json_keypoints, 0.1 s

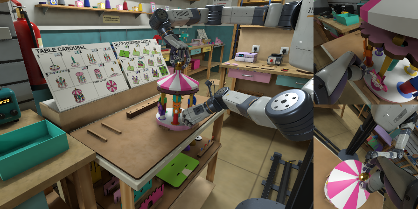R 532 -250 298, 1 1 -100, -85 52 0, 36, tips 15 21 124, 24 72 125, 6 72 125, -10 41 66, -21 39 60. L 502 -163 50, 20 -55 -81, -94 -34 -1, 0, tips 9 -52 121, 19 -44 123, 6 -46 63, -10 -43 56, -22 -42 51. Base. Camera 658 624 471, -2 -92 -39, -100 2 0
{"right": {"points": [531.0, -251.2, 418.4, 555.8, -264.0, 298.4, 508.2, -235.1, 298.4], "thumb": [15.0, 21.3, 124.2], "index": [23.6, 71.9, 125.2], "middle": [6.4, 72.1, 125.0], "ring": [-9.8, 40.5, 65.6], "little": [-21.4, 39.1, 59.5]}, "left": {"points": [477.5, -97.5, 147.5, 492.5, -166.5, 49.9, 511.3, -159.8, 50.1], "thumb": [9.3, -51.7, 120.8], "index": [18.9, -44.0, 123.0], "middle": [6.4, -45.5, 63.0], "ring": [-9.8, -43.3, 56.1], "little": [-21.9, -42.2, 51.2]}, "base": [0.0, 0.0, 0.000]}

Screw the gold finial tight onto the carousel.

{"right": {"points": [532.2, -250.5, 417.7, 560.5, -253.0, 297.8, 505.2, -247.8, 297.6], "thumb": [15.1, 21.5, 124.2], "index": [23.6, 72.4, 125.5], "middle": [6.4, 72.0, 125.0], "ring": [-9.9, 40.4, 64.8], "little": [-21.1, 39.1, 59.6]}, "left": {"points": [477.8, -96.8, 142.0, 492.2, -165.4, 44.1, 511.1, -158.7, 44.2], "thumb": [16.7, -58.5, 118.8], "index": [19.4, -36.2, 119.3], "middle": [6.4, -44.7, 62.8], "ring": [-10.0, -43.1, 56.3], "little": [-21.6, -41.9, 51.6]}}
